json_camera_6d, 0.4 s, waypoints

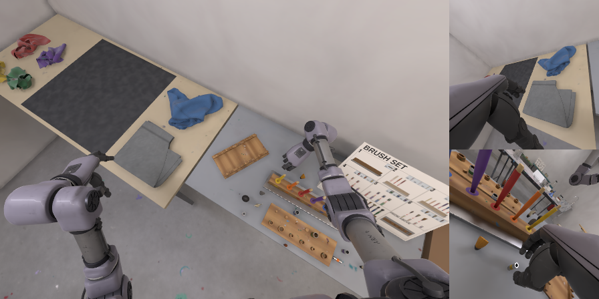R 317 69 888, -8 30 95, -73 64 -26, 34, tips 15 22 124, 23 71 125, 5 72 125, -11 40 66, -27 37 60. L -368 82 575, 0 38 93, 23 90 -37, 96, tips 15 12 123, 26 -105 124, 5 -106 125, -16 -106 122, -40 -102 103. Base. Head -14 68. Camera 1685, 0 -38 -93
{"right": {"position": [0.317, 0.069, 0.888], "rotation": [0.683, 0.712, -0.160, -0.725, 0.637, -0.262], "gripper": 0.034, "thumb": [0.015, 0.022, 0.124], "index": [0.023, 0.071, 0.125], "middle": [0.005, 0.072, 0.125], "ring": [-0.011, 0.040, 0.066], "little": [-0.027, 0.037, 0.060]}, "left": {"position": [-0.368, 0.082, 0.575], "rotation": [0.972, -0.217, 0.089, 0.234, 0.900, -0.368], "gripper": 0.096, "thumb": [0.015, 0.012, 0.123], "index": [0.026, -0.105, 0.124], "middle": [0.005, -0.106, 0.125], "ring": [-0.016, -0.106, 0.122], "little": [-0.040, -0.102, 0.103]}, "base": [0.000, 0.000, 0.000], "head": [-0.236, 1.182]}

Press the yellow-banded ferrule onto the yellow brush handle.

{"right": {"position": [0.319, 0.073, 0.900], "rotation": [0.685, 0.711, -0.159, -0.724, 0.639, -0.260], "gripper": 0.025, "thumb": [0.015, 0.026, 0.124], "index": [0.023, 0.067, 0.125], "middle": [0.005, 0.067, 0.125], "ring": [-0.011, 0.040, 0.066], "little": [-0.027, 0.037, 0.060]}, "left": {"position": [-0.368, 0.082, 0.575], "rotation": [0.972, -0.217, 0.089, 0.234, 0.900, -0.368], "gripper": 0.096, "thumb": [0.015, 0.012, 0.123], "index": [0.026, -0.105, 0.124], "middle": [0.005, -0.106, 0.125], "ring": [-0.016, -0.106, 0.122], "little": [-0.040, -0.102, 0.103]}, "base": [0.000, 0.000, 0.000], "head": [-0.236, 1.182]}
